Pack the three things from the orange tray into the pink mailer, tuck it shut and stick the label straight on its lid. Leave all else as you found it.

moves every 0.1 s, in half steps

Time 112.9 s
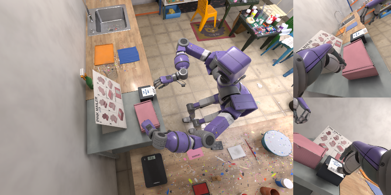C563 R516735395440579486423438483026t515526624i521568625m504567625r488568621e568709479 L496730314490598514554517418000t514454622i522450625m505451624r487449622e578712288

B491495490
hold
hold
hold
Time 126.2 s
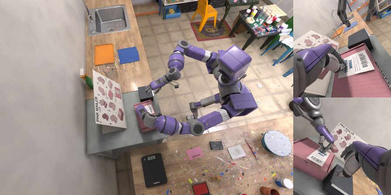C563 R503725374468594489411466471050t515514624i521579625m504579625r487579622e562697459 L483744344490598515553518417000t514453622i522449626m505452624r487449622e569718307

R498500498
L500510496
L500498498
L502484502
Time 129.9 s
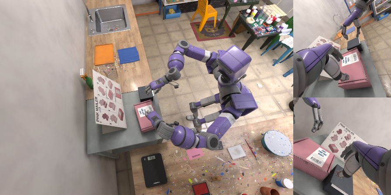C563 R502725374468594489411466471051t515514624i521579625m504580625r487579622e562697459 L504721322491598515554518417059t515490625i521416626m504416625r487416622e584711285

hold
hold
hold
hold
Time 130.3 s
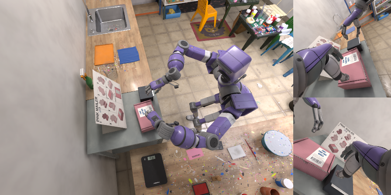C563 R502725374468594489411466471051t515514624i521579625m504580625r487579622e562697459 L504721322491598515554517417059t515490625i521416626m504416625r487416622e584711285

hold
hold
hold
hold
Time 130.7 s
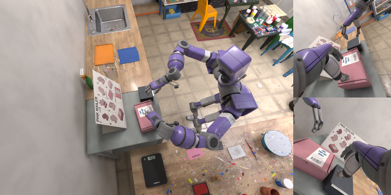C563 R502725374468594489411466471051t515514624i521579625m504580625r487579622e562697459 L504721322491598515554517417059t515490625i521416626m504416625r487416622e584711285

done
